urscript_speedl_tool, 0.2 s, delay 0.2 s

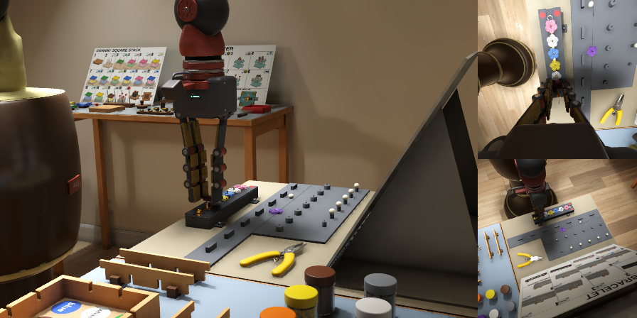R -56 231 872, 0 100 1, 88 1 -47, 21. Camera 287, 0 21 98, 100 2 0

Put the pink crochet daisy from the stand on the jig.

speedl(in_tool([-0.012, 0.001, 0.003, 0.00, 0.00, 0.00]), a=5)
rq_move(254)
